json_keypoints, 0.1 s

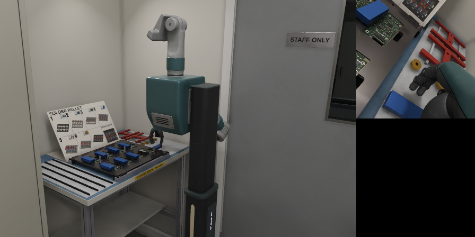R 448 -388 39, 0 0 -100, 100 3 0, 46, tips 15 17 125, 24 77 126, 7 77 126, -10 40 66, -22 40 59. Base. Camera -653 1017 669, 54 -80 -26, -83 -56 2
{"arm": {"points": [447.2, -388.2, 159.3, 414.8, -389.0, 39.2, 480.3, -387.0, 39.4], "thumb": [14.9, 16.5, 124.6], "index": [24.3, 77.4, 125.9], "middle": [6.8, 76.8, 126.0], "ring": [-9.6, 40.2, 65.6], "little": [-21.7, 39.6, 59.4]}, "base": [0.0, 0.0, 0.000]}

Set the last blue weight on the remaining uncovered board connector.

{"arm": {"points": [446.2, -387.2, 143.6, 419.3, -387.9, 23.5, 473.6, -386.1, 23.6], "thumb": [14.9, 21.5, 124.6], "index": [23.3, 70.5, 125.9], "middle": [6.8, 70.8, 126.0], "ring": [-9.7, 40.2, 65.5], "little": [-21.6, 39.6, 59.5]}, "base": [0.1, 0.0, 0.000]}
